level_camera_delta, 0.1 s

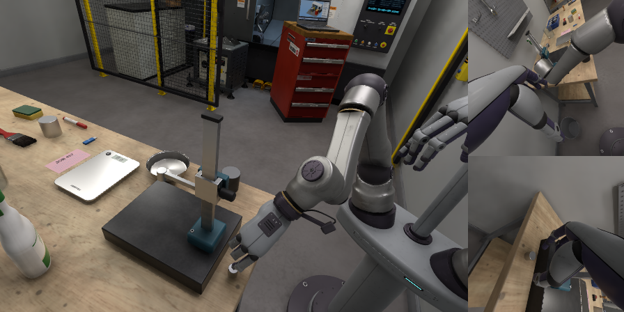R 70 516 328, -30 92 27, -66 1 -75, 33, tips 17 12 137, 26 86 138, 6 36 99, -11 30 89. L 412 238 375, 0 100 0, 100 0 8, 106, tips 17 12 136, 28 -115 137, 6 -116 138, -18 -116 134. Camera 1496, 6 59 80, 100 -9 0

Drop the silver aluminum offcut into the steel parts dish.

R493506488500500502497t500502500i500500500m500500500r500500500 L500500500500500500500
